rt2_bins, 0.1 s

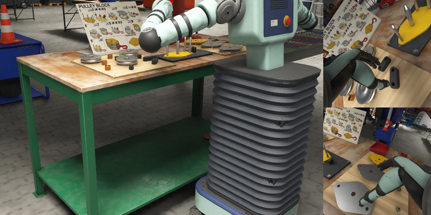R 407 -361 1027, -2 52 -85, 100 4 0, 81, tips 13 -10 103, 18 89 104, 3 90 105. L 424 254 948, 0 0 -100, -96 27 0, 44, tips 13 -11 105, 18 -67 105, 3 -68 106. Base. Camera -827 1322 1248, 70 -62 -35, -66 -75 1

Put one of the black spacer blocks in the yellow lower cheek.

0 128 128 128 128 128 128 0 128 128 128 128 128 128 128 128 128 128 128 127 128 128 142 116 128 128 128 128 128 128 128 128 128 128 128 128
